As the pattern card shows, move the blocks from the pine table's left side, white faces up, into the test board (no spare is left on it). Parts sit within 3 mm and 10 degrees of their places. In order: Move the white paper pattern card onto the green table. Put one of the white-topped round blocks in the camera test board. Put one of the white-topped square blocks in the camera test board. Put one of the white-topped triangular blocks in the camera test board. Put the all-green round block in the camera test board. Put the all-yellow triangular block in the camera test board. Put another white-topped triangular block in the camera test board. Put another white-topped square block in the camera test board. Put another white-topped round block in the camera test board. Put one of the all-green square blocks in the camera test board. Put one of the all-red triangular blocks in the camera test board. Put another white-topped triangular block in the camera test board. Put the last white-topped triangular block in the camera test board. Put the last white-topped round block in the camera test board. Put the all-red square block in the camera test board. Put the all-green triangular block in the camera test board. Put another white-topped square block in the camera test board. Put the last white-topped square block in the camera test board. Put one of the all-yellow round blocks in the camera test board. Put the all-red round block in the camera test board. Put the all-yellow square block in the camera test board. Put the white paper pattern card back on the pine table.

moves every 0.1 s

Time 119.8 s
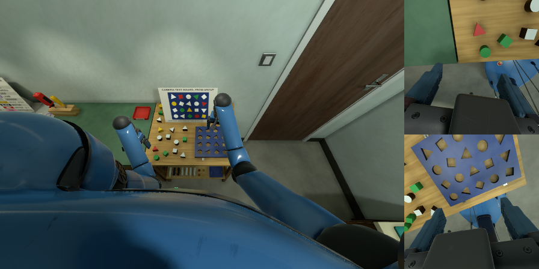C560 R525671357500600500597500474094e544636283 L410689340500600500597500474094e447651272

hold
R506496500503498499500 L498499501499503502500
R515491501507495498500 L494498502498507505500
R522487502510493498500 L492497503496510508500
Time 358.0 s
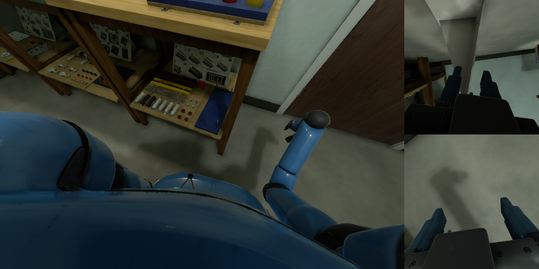C560 R627655340531591527568498426094e576644265 L321695323413543523462470413034e438651269

L498499501500500501500
L487496507501501503500
L474493514501502504500
L464494518501501503500
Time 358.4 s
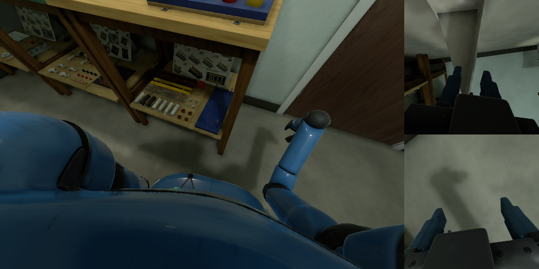C560 R627655339531591527568498426094e576644265 L317694325412541524462469413034e433649272

L460498519
L468499515
L480499509
L492500504
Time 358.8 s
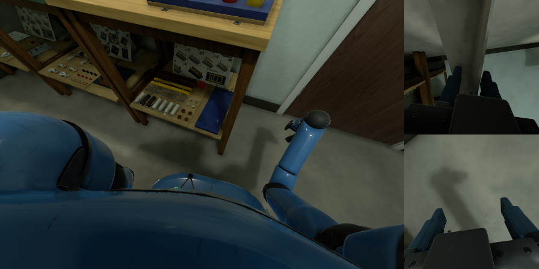C560 R627655339531591527568498426094e576644265 L302693332411539525462469413034e418643280

L498500501
hold
L500500500500500500466
hold
hold
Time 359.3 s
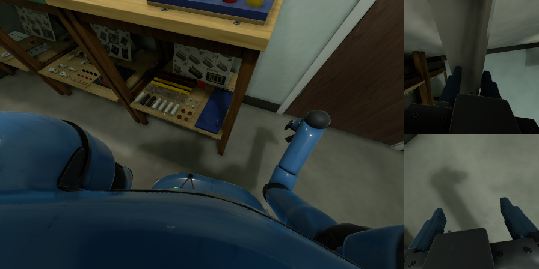C560 R627655339531591527568498426094e576644265 L301693333411539525462469413034e418642281

hold
hold
hold
L500498500
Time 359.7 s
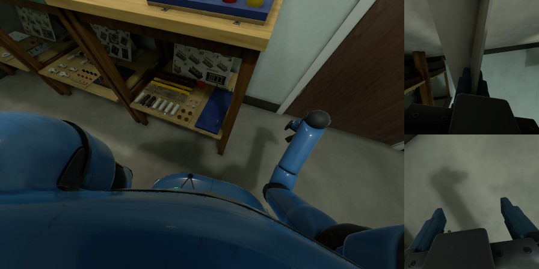C560 R627655339531591527568498426094e576644265 L301693333411539525462469413007e418642281

L502485500
L506469500500499500500
L512456501501497502500
L519452500501494503500
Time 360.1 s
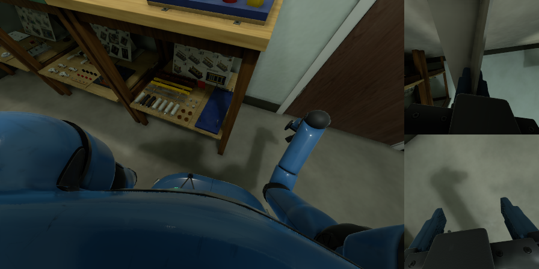C560 R627655339531591527568498426094e576644265 L303684333412541523462469413007e423645279

L524454500501493503500
L527457501501493503500
L529459501501493503500
L530459501501493503500
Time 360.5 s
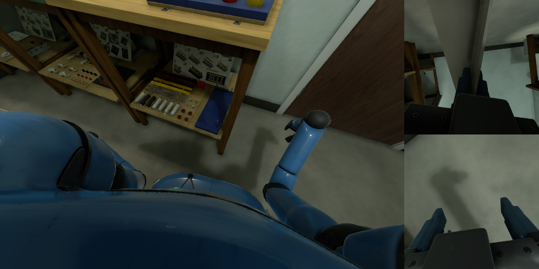C560 R627655339531591527568498426094e576644265 L316664333410541512474469409007e432648277

L532461502501493503500
L533462502501493503500
L534463501501493502500
L534463501501493502500
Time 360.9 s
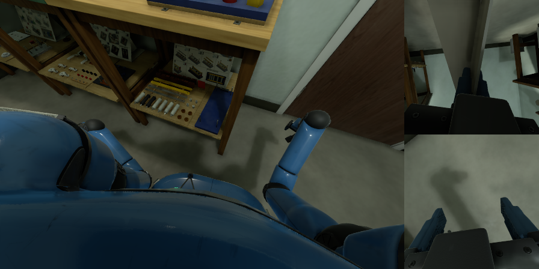C560 R627655339531591527568498426094e576644265 L332648334409541502484469406007e437649278

L535463502501493503500
L535463502500492503500
L533463501500491503500
L531463500501490503500
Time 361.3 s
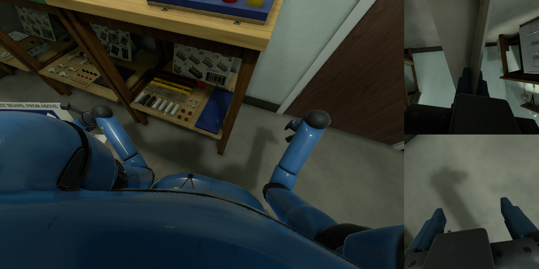C560 R627655339531591527568498426094e576644265 L346635335409541492494468405007e439648282

L524467500501490503500
L515472499501491503500
L506484499
L501493500
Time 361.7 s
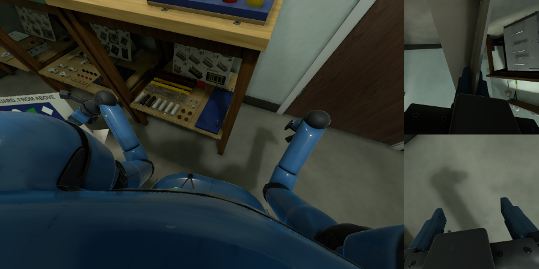C560 R627655339531591527568498426094e576644265 L355622334411541480508469405007e438646290

L500497499500499502500
hold
hold
hold
R500498500 L499497500
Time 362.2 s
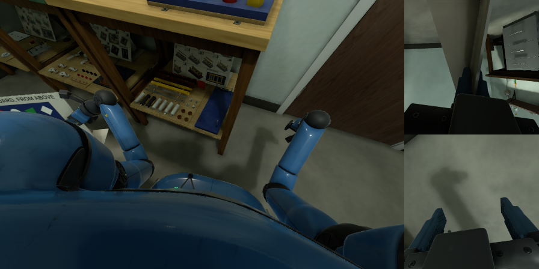C560 R627655339531591527568498426094e576644265 L355622334411540479508469405007e438646290

R500495500e500495501 L499494500e501496499
R500492500e500491500 L500491500e502492498
R500489500e500488500 L500488500e502489498
R500486500e500486500 L500485500499500502500e502487498
